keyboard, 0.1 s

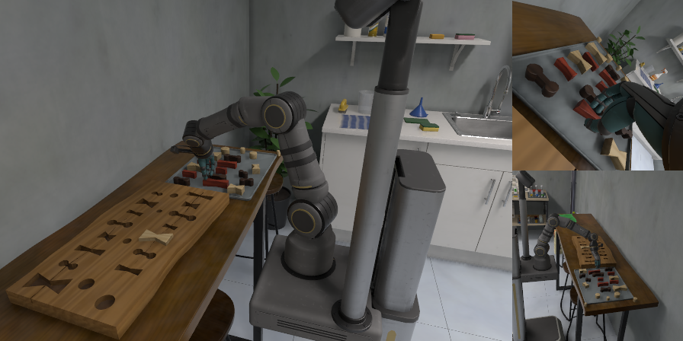R -166 523 1052, 0 100 0, 23 0 97, 21, tips 13 23 104, 20 56 105, 5 57 105. Base. Camera 580, 0 43 90, 100 -1 0

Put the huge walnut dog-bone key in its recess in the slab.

> d5 r4 w13 e1 x7 thumb 1 7 -3 index 0 -3 -2 middle 0 -2 -2
